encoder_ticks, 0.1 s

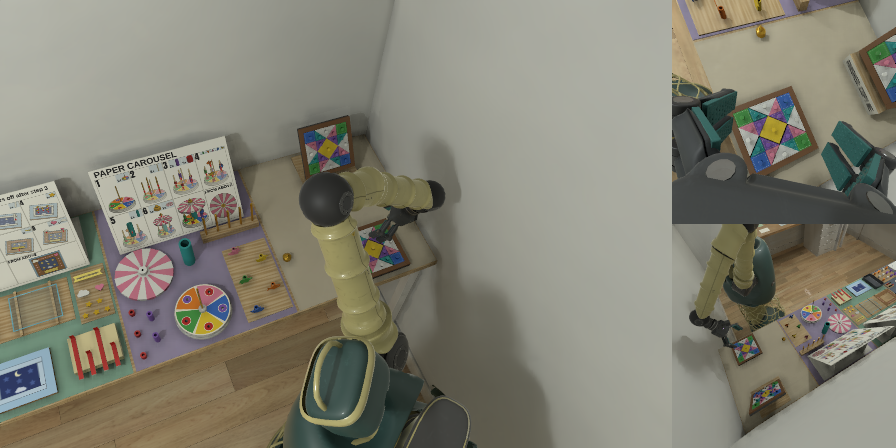R joints 151 3 -91 135 -119 73 35, 264 -604 994, 48 13 -87, 26 -96 0, 112. Torso joints 481. Base. Camera 63 311 2452, 18 -49 -85, -87 -49 10
3771,2082,1013,3584,695,2876,2446,112,481,0,0,2048

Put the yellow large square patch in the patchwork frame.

done
